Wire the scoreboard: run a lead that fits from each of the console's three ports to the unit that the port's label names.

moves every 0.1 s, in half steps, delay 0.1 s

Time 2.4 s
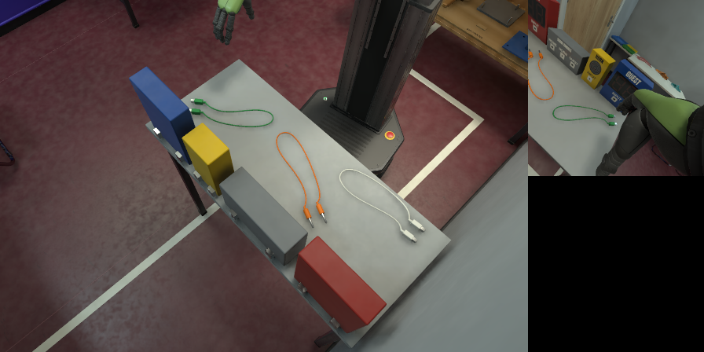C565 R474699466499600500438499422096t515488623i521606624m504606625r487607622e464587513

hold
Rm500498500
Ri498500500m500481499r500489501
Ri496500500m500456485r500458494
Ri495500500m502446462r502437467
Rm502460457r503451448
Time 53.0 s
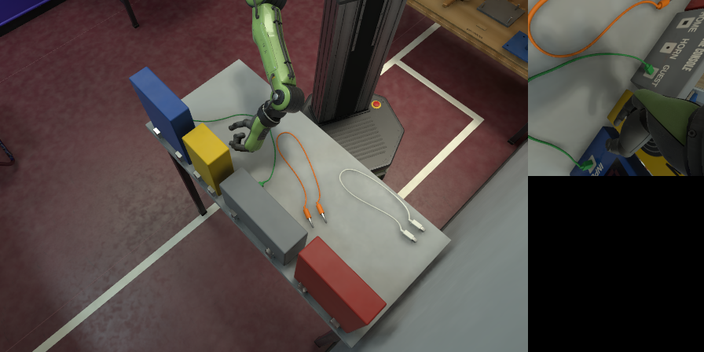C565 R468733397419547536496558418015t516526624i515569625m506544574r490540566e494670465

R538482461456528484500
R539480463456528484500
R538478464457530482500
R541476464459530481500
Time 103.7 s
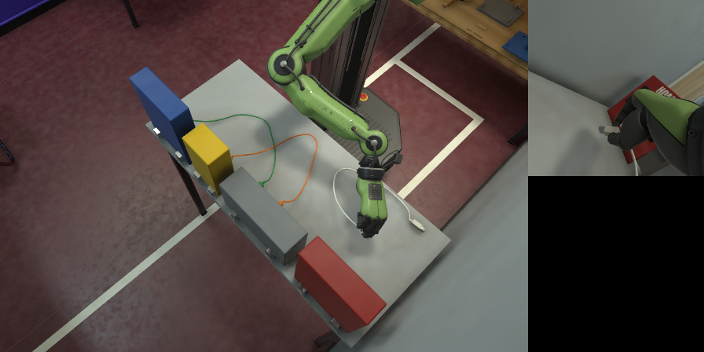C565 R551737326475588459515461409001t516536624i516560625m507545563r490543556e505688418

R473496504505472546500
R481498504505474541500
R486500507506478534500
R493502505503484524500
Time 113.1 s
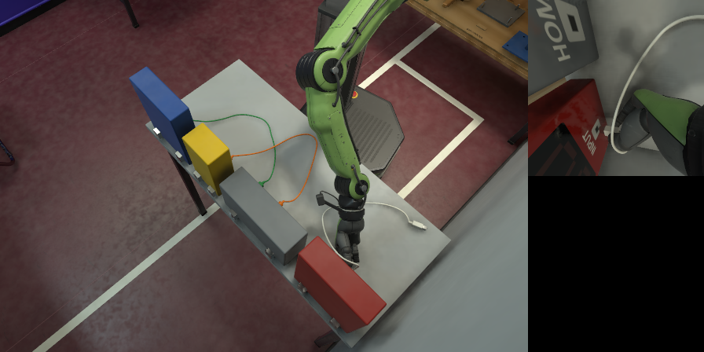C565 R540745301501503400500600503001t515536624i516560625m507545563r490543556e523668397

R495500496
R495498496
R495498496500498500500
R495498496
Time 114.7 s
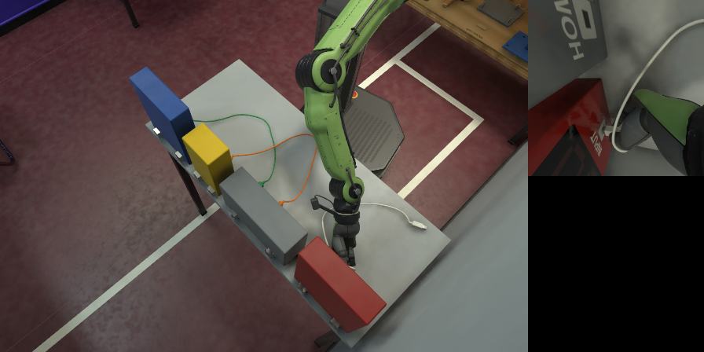C565 R538744299503503400501600503000t514538624i516560626m507545563r490543556e523670397

R489494491
R486494488
R486494488497500500500
R485496487
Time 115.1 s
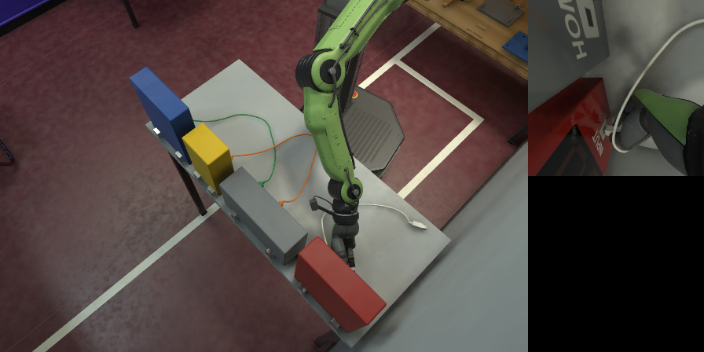C565 R537744298503502400502600502000t514538623i515560626m507545563r490543556e523671398

R488494490
hold
hold
R494496495
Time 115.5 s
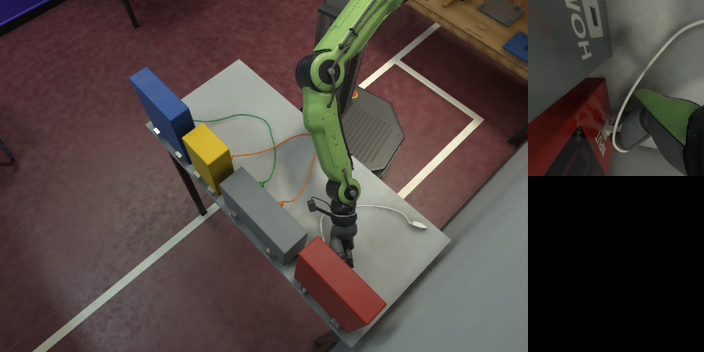C565 R536744298504502400502600502000t514538623i515560626m507545563r490543556e523672398

R498496499500502503500t506532484
Rt504523490i505474488m500500502r500499502
Rt502503498i502492497m499498507r500499505
Rt501489501i500506500m499499507r500497507
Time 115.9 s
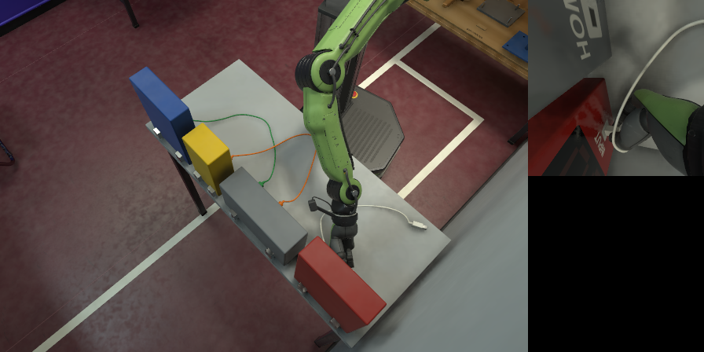C565 R537744298503503400502600503000t514538624i515561626m507545564r490542557e523670398

R497496497t501487501i500507500m500499508r500498507
R500496497t501486501i499507500m500500505r500499505
Rt500490500m500499503r500500503
Ri499501500m500500502
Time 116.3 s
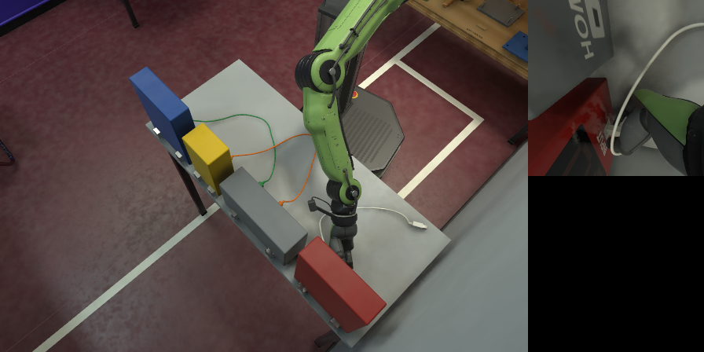C565 R536744298503502400501600502014t515527624i516568625m506544573r490540565e523670398

R502500504
R503500515502506504500i500499500
R504498532504512508500t501500501
R505496541501516511500
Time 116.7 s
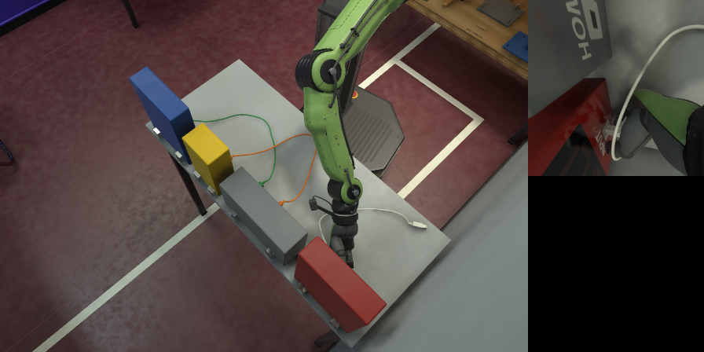C565 R536744299501503400500600503019t515522624i515569626m507543574r490540566e523669397

R505494544495518512500t501501501
R502494547492518512500t500501500
R501494548492516509500t500501500e535464472
R503500537t500502500e508492494
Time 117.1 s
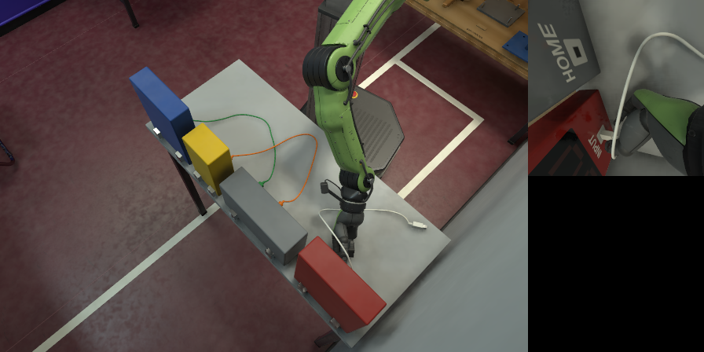C565 R537743308489500401492600501018t515523625i515568626m507543574r490540566e527660392

R506508521e472528524
R505508510e471532525
R503504503e488516511
R504500498500500500500
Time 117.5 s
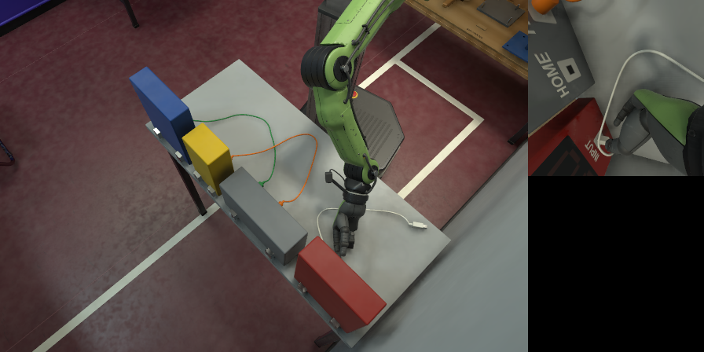C565 R537744313485498401490599499016t515525625i515568626m507543574r490540566e525662394

hold
hold
R522490487498498490500
R547480469497494482500
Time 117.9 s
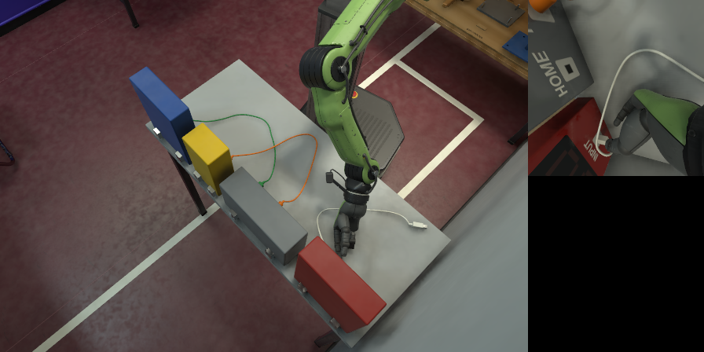C565 R538744313485498401490599499016t515525625i515568626m507543574r490540566e525663394

R573464451495490475500
R589450442493488468500
R599444442500486460500
R584456456504486464500
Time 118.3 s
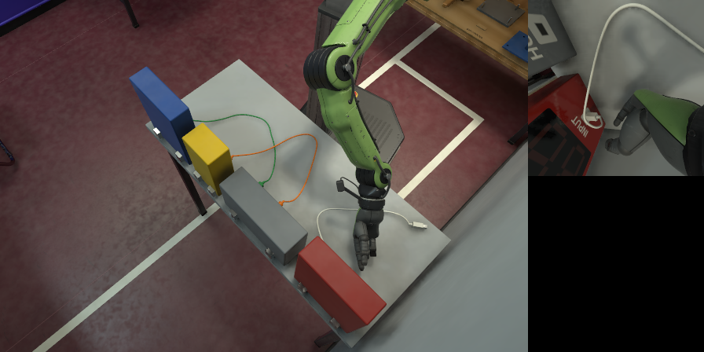C565 R552737304490497401508600496016t515525625i515568626m507543574r490540566e527661392

R548478478506492481500
R512496495502498494500
hold
hold
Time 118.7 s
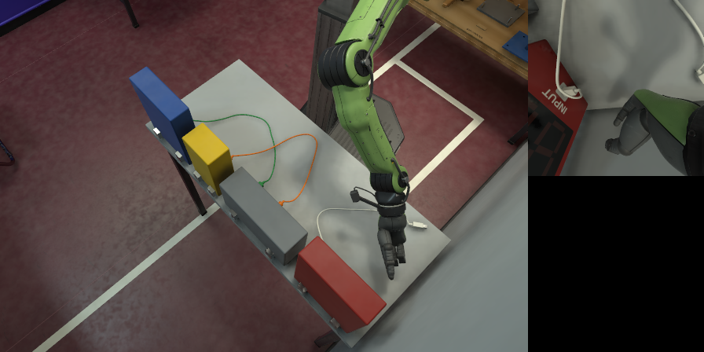C565 R563731298496501400525597500016t515525625i515568626m507543574r490540566e533654387

R513498498502498491500
R526496494506494484500
R539492491511492478500
R545490491513490472500
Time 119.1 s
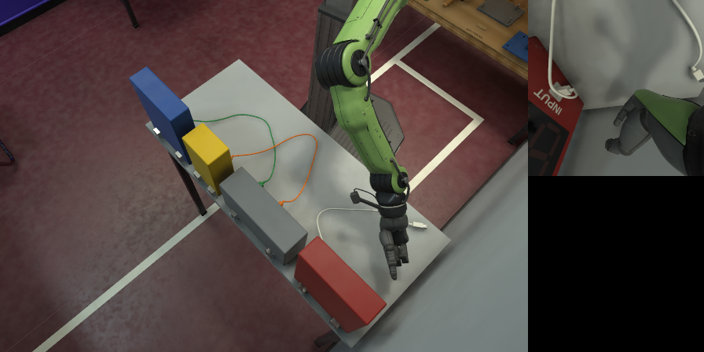C565 R566731298498503400531595502016t515525625i515568626m507543574r490540566e533655388

R542496496516488472500
R536504504518488473500
R528508510522488474500
R524510515523490475500
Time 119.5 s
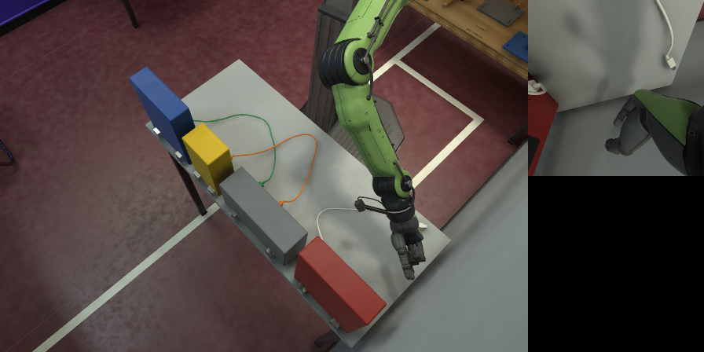C565 R575731297508514401548586516016t515525625i515568626m507543574r490540566e534654387

R519514521525490477500
R515518526525490477500
R511520530525490477500
R510520535527490478500
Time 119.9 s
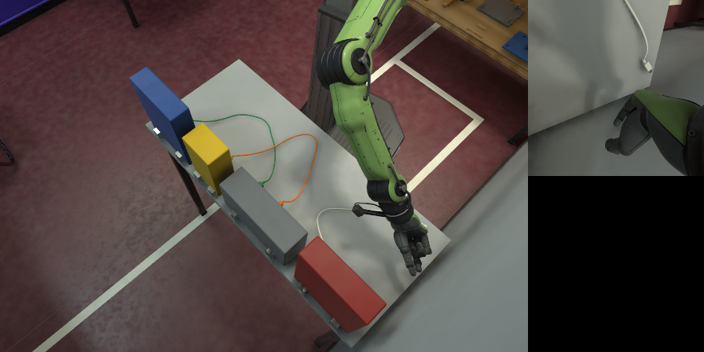C565 R580735302520531407562570537016t515525625i515568626m507543574r490540566e532655388

R509516536525490479500
R506514539525490479500
R504514542528488479500
R501512545528488479500
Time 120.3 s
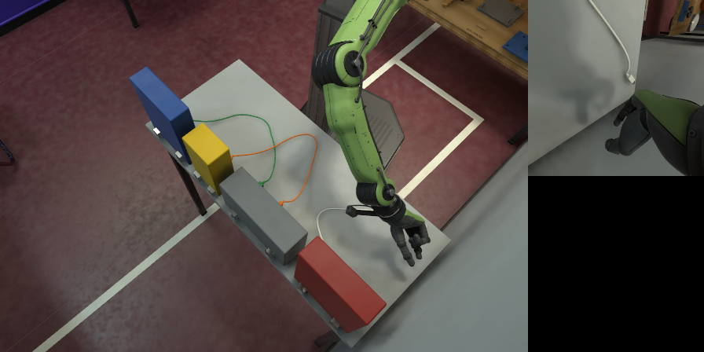C565 R582739309531543415567553551016t515525625i515568626m507543574r490540566e531657389

R501508545527490481500
R501500545527490481500
R501498548527488481500
R503496549527488481500
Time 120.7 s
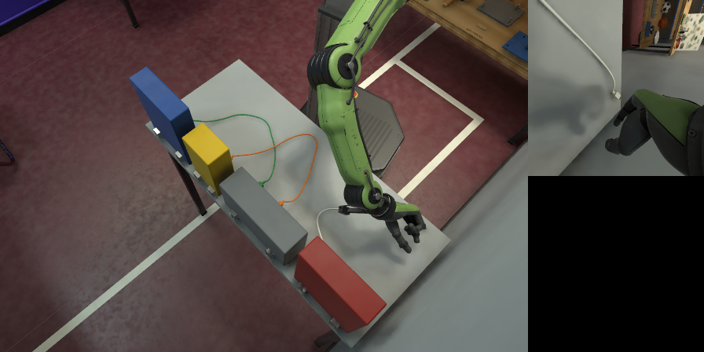C565 R582741321546554430569528567016t515525625i515568626m507543574r490540566e528661391

R507488548527486481500
R511480546527486481500
R514474546527486481500
R513468543525484482500
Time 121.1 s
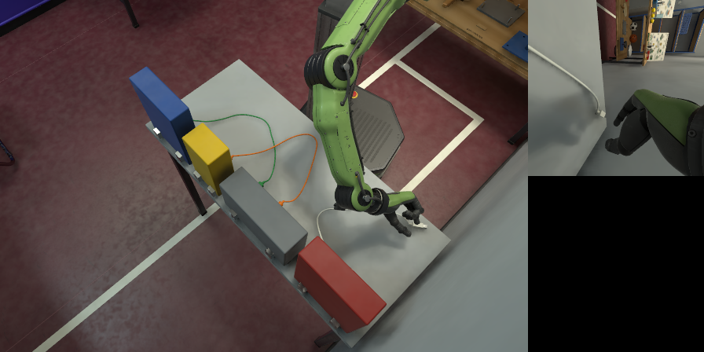C565 R584739330559559444565507576016t515525625i515568626m507543574r490540566e527662392

R514468533520486486500
R512474523513490490500
R507486514507494495500
hold
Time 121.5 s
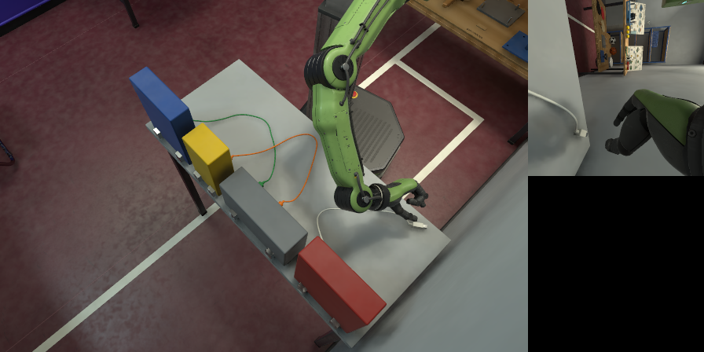C565 R587733338569559459557489581016t515525625i515568626m507543574r490540566e528663392

hold
R500498500500500500500
R500500500
R500510500e500510500
R500526500e500526500
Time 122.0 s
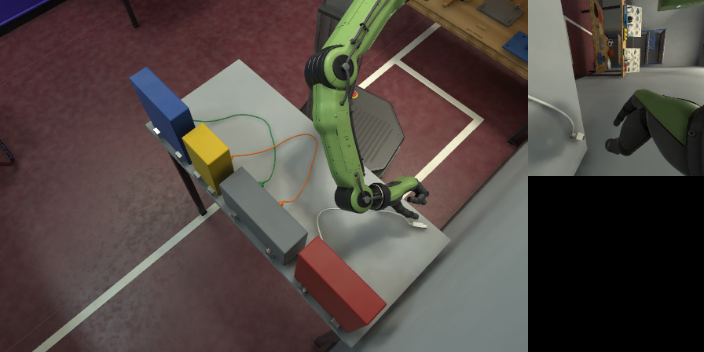C565 R588733338570559461556488582016t515525625i515568626m507543574r490540566e528662392

R500540500e500540500
R501544498e500544500
R501536498e501538498
R500520500e501522498
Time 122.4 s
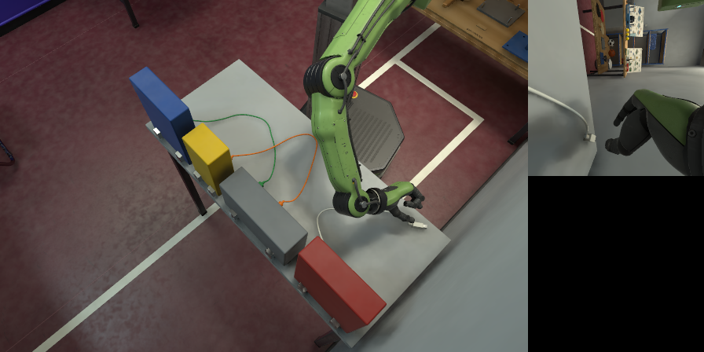C565 R588741338570559461556487582016t515525625i515568626m507543574r490540566e528670392

hold
hold
hold
hold
hold
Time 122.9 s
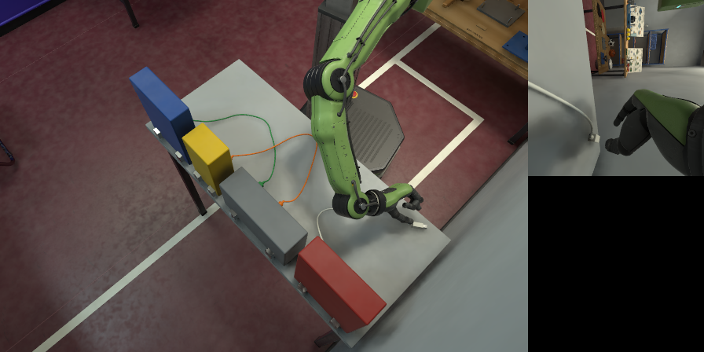C565 R587742338570559461556488582016t515525625i515568626m507543574r490540566e528673392

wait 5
R498472496498490499500
R495440490496478499500
R494412485494468500500
R493394486495464503500
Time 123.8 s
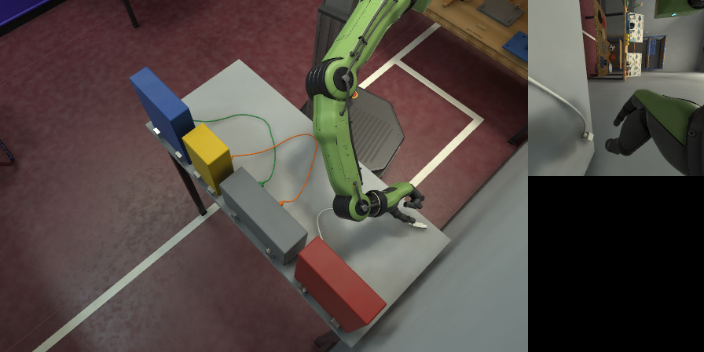C565 R587734337574558467547489587016t515525625i515568626m507543574r490540566e531667389

R493386486493464505500
R496388489490468505500
R498404493492474504500
R498426496495480503500
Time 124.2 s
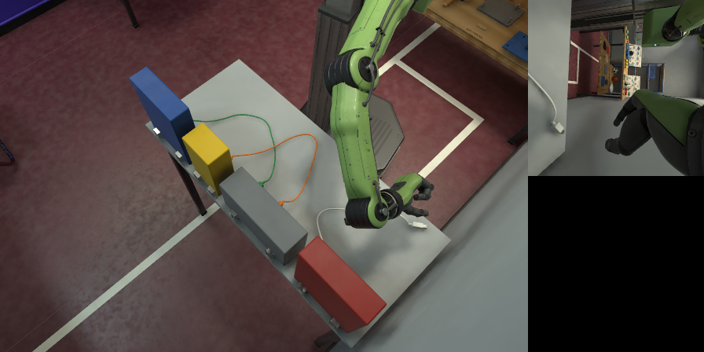C565 R586714335578560482527494596016t515525625i515568626m507543574r490540566e538657385

R498460496497488503500
R500486497
hold
hold
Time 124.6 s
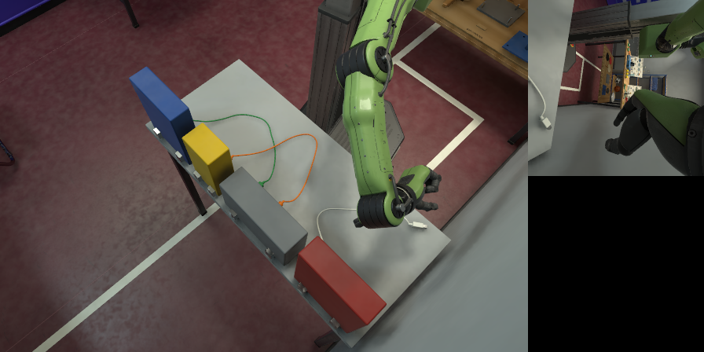C565 R586704334578561487517498598016t515525625i515568626m507543574r490540566e542651383

hold
R500506503e500508500
R500518500e500520500
R500530500e500532500
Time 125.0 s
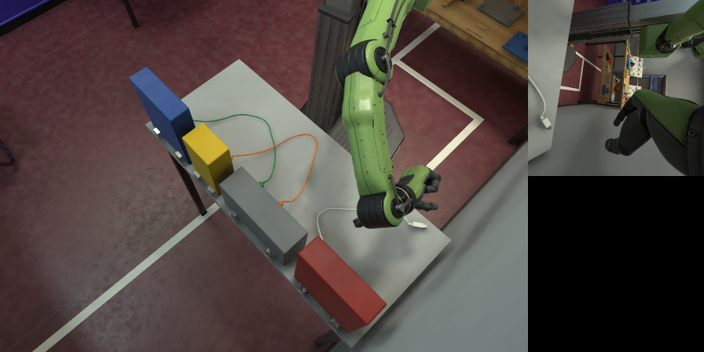C565 R586704334578561488517498598016t515525625i515568626m507543574r490540566e542651383

R500542500e500540500
R500552500e499546502
R500554500e497548500
R501550498e500546500
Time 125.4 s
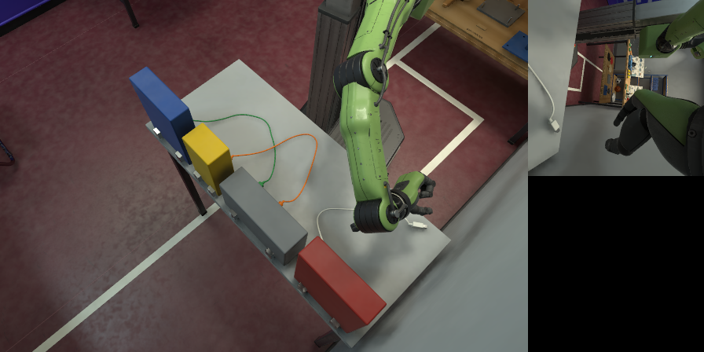C565 R585713335578561487517498598016t515525625i515568626m507543574r490540566e542660383

R501548498e500546500
R500544500e500544500
R500544500e500546500
R500546500e500546500
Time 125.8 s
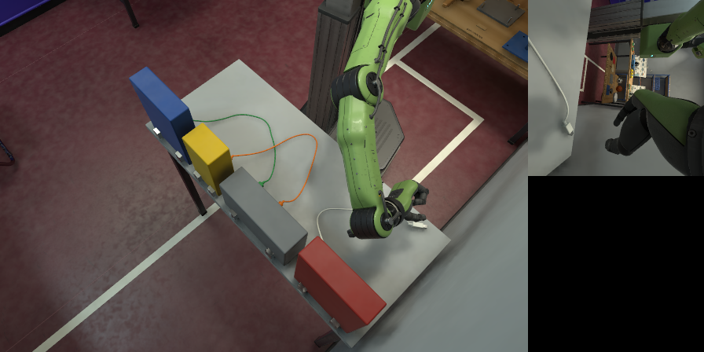C565 R585724335578561487518498598016t515525625i515568626m507543574r490540566e542670383

R501546498e500546500
R501544498e500544500
R500544500e500544500
R500544500e500546500
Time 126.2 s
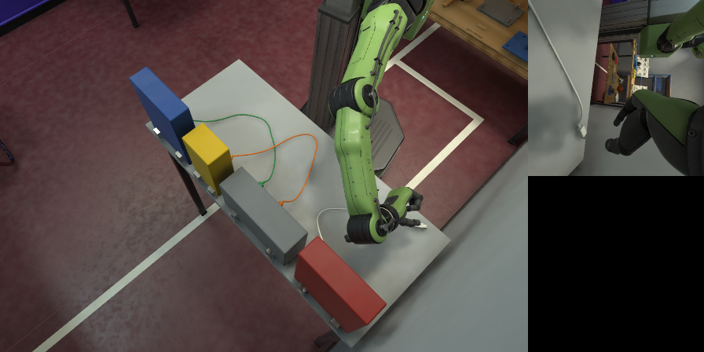C565 R586733335578561487518498598016t515525625i515568626m507543574r490540566e542680383

R500540500e500544500
R501528498e500536500
R501514498
hold
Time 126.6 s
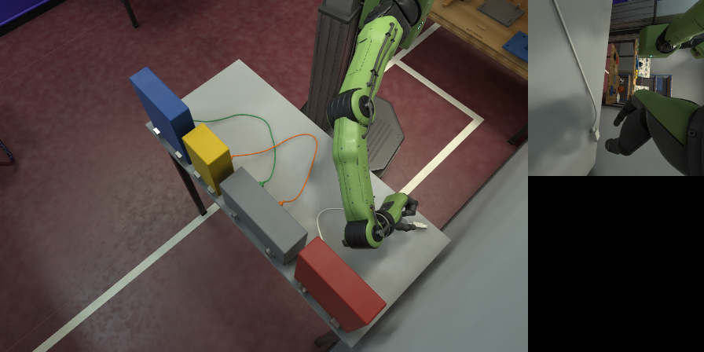C565 R586742334579561488517497598016t515525625i515568626m507543574r490540566e542689383

hold
hold
hold
hold
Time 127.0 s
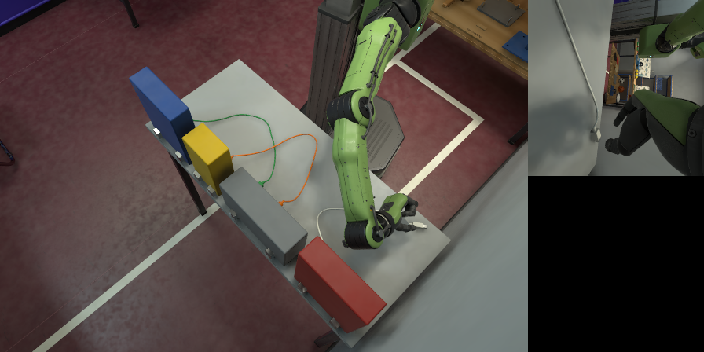C565 R586742334578561487517498598016t515525625i515568626m507543574r490540566e542690383

hold
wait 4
R507506501
R514512502499502502500
R516520500499504502500
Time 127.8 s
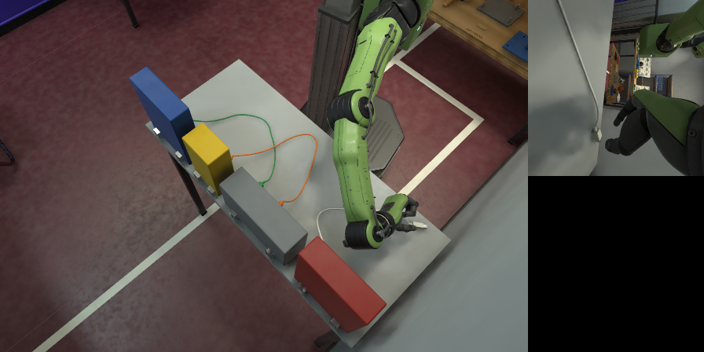C565 R587744335578561487518498598016t515525625i515568626m507543574r490540566e542690383

R514524499497504500500
R513528498497506500500
R511528499497506500500
R510524501497504500500
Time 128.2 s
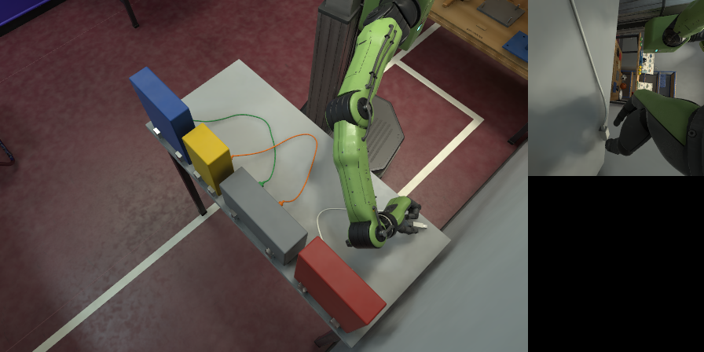C565 R589748334577561483522500598016t515525625i515568626m507543574r490540566e542690383

R507520501499504502500
R503514500499504502500
R500510500
hold
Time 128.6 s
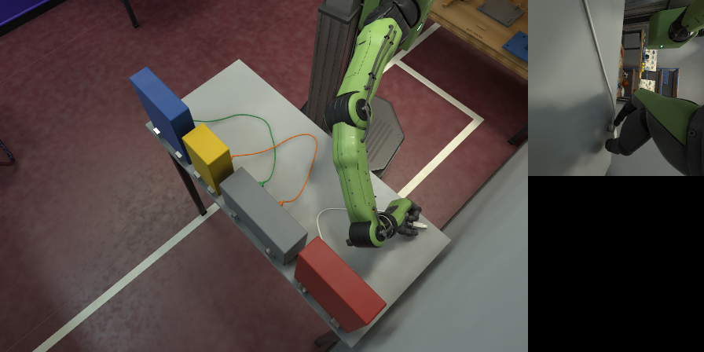C565 R591752334577561480524501597016t515525625i515568626m507543574r490540566e541691384

hold
Rt500506500i500495500
hold
Rt499506500i500494500
Rt500506500i501494500
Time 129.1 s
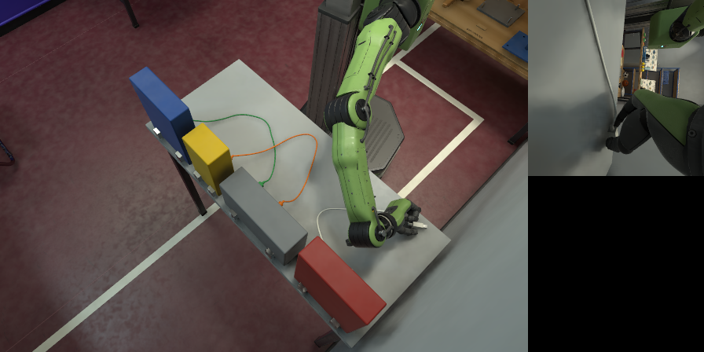C565 R591753334577561480524501597010t516529625i515565626m507543574r490540566e541692384

Rt500506500i501494500
Rt500506500i501494500
Rt500504499i500496499
Rt501510496i501490496m500500498r500500498
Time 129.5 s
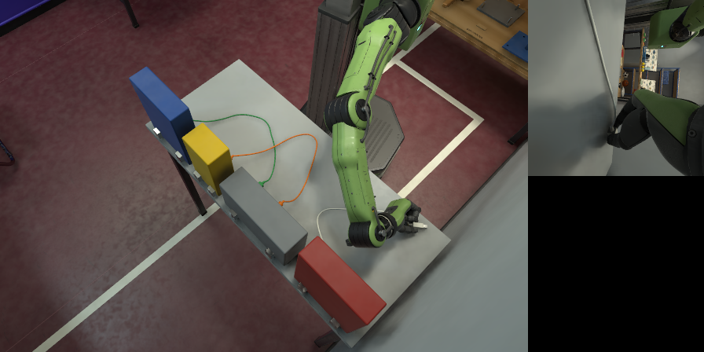C565 R590753334577561480524501597003t515534625i516560626m506544574r490540566e541692384

Rt502516494i503485494m500500497r500500497
Rt502517494i503484494m500500497r500500497
Rm500500497r500500497
Ri502484494m500500497r500500497
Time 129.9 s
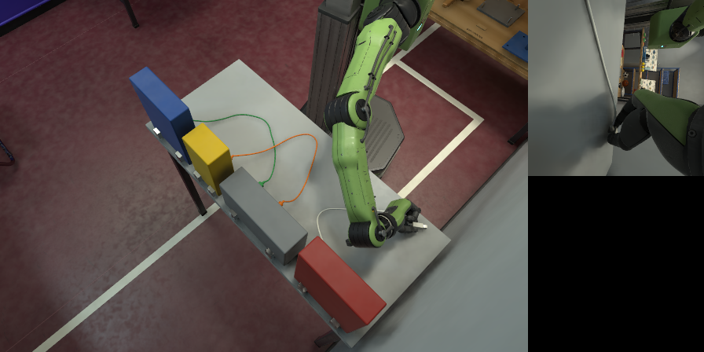C565 R591753334577561480524501597001t515535624i517559626m507544572r490540563e541692384

Rm500500497r500500497
Rm500500497r500501497
hold
R500498500t502520493i503481493m500500497r500501498
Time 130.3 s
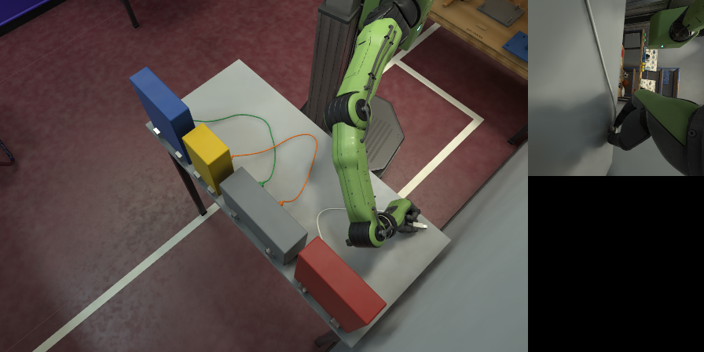C565 R591753334577561480524501597001t515535624i516559625m507544568r490541559e541692384

R500490500501498498500t503529487i505472486m500500497r500501498
R500478500t504530486i506470485m500500497
R497466500504496498500t504530486m500501498r500501499
R494462500504496498500t504530486i506470485m500501498r500501499
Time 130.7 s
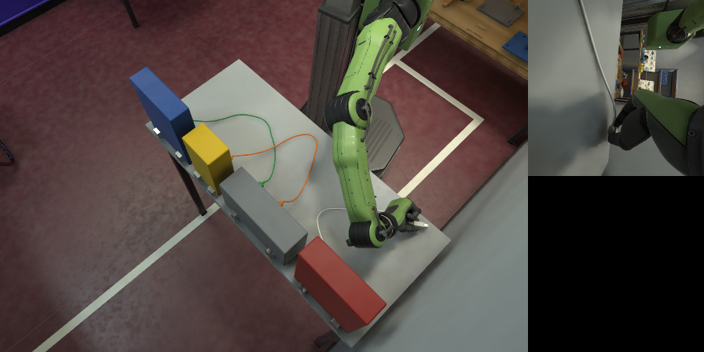C565 R590750334577561482523500597000t515536624i516559625m507544564r490542557e541691384

R494474500
hold
R500498503500500500500
R502500501
R502500501500500500500
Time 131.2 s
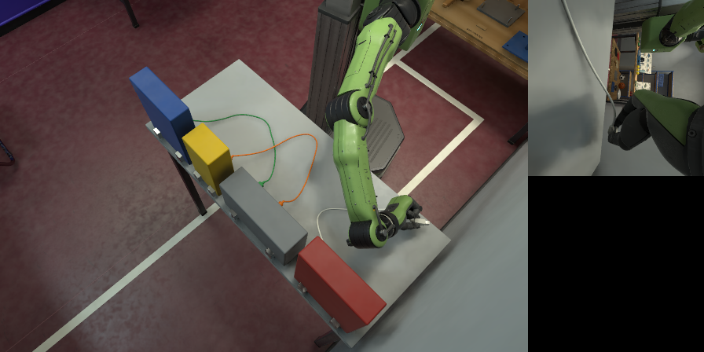C565 R590745334578561484521498598001t515536624i516559625m507545563r490543556e542690383

hold
R500498500
R500492500e500492500
R500482500e500482500
R500472500e500472500
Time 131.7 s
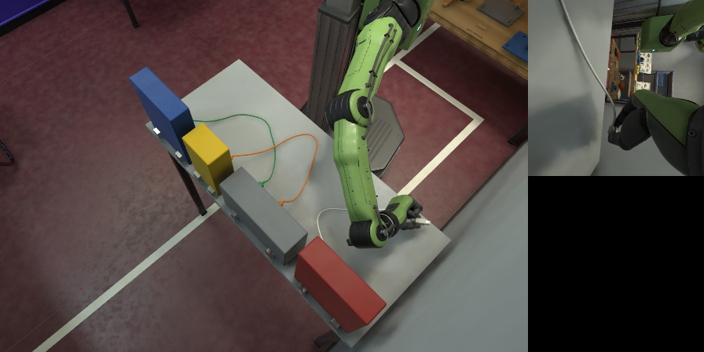C565 R590744334578561484521498598001t515536624i516559625m507545563r490543556e542689383

R499464502e500464500
R500458503e500458500
R502450501e500454500
R502444501e503452500
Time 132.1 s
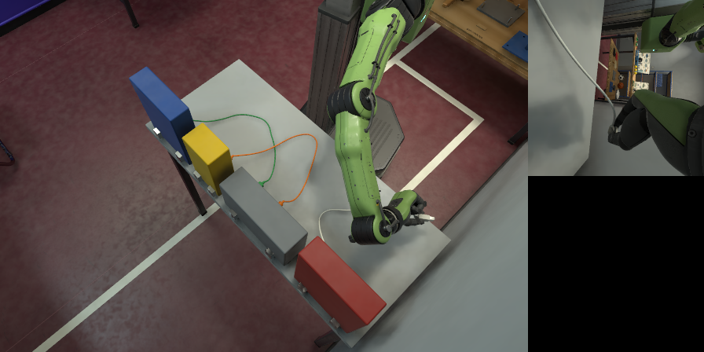C565 R590736334578561485521498598001t515536624i516559625m507545563r490543556e542682383

R500446500e501452498
R499450502e500454500
R500452503e500454500
R500452503e500454500
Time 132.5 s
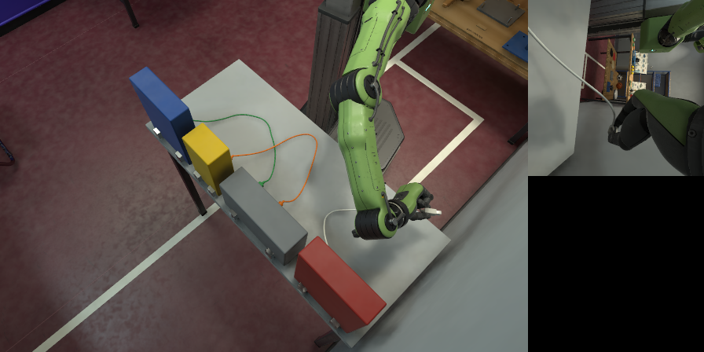C565 R589725334578561485521498598001t515536624i516559625m507545563r490543556e542672383

R500454503e500454500
R500454503e500456500
R500454503e500456500
R502454501e500454500
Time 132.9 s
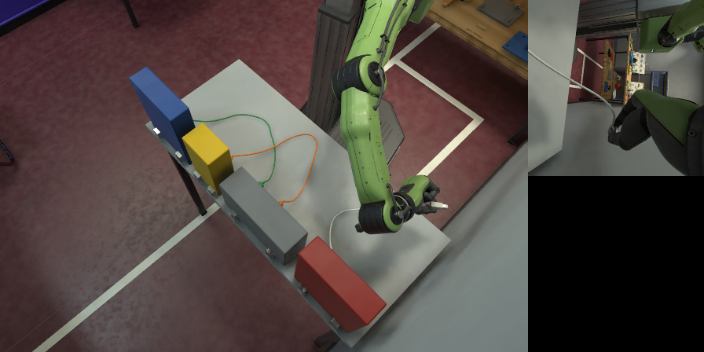C565 R590715334578561485521497598001t515536624i516559625m507545563r490543556e542662383

R500454500e500454500
R499452502e500454500
R500454503e500456500
R500452503e500454500
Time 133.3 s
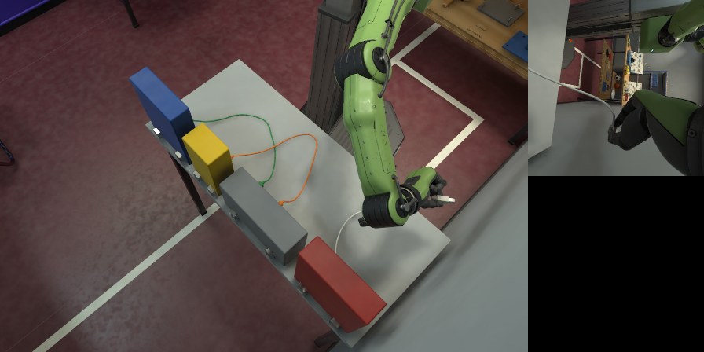C565 R589705334578561485521498598001t515536624i516559625m507545563r490543556e542652383

R502452501e500454500
R500452500e500454500
R500454503e500454500
R500454503e500456500
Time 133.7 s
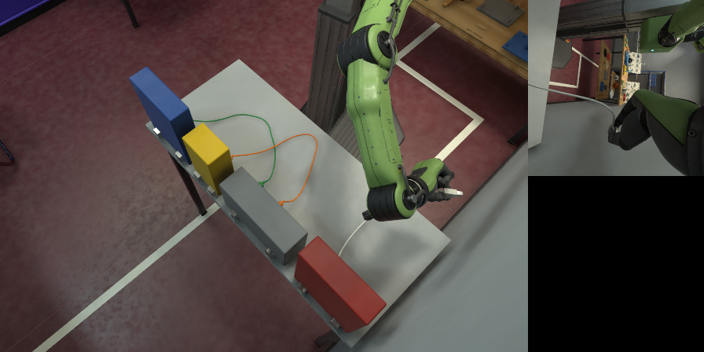C565 R590695334578561485521498598001t515536624i516559625m507545563r490543556e542642383

R500452503e500454500
R499452502e500454500
R500454500e500454500
R502458501e500456500
